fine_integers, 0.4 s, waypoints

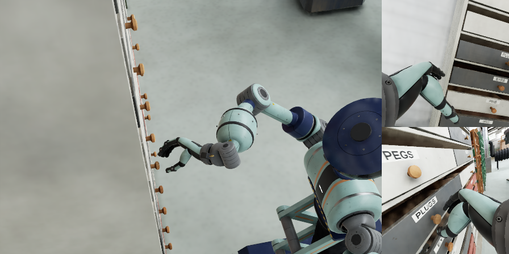R 643 -64 1246, 80 8 -59, 20 -97 14, 46, tips 15 16 124, 21 77 125, 4 77 125, -12 78 122. L 524 272 1110, 48 -69 -54, -87 -31 -39, 96, tips 15 12 123, 21 -106 124, 4 -106 125, -13 -107 122. Camera 675 877 2524, -8 -64 -77, -98 18 -4
64314,-6366,124554,27463,3755,14057,4587,1519,1628,12409,2095,7703,12508,410,7727,12508,-1239,7809,12171,52382,27199,111025,19320,-16948,13721,9600,1501,1195,12309,2112,-10564,12424,398,-10617,12530,-1257,-10692,12153

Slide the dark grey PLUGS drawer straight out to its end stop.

67021,-5922,123557,27437,3770,14100,3598,1524,2131,12411,2093,7182,12509,412,7080,12508,-1238,7115,12175,52409,27202,111002,19305,-16946,13736,9600,1501,1195,12309,2112,-10564,12425,398,-10617,12531,-1257,-10692,12153
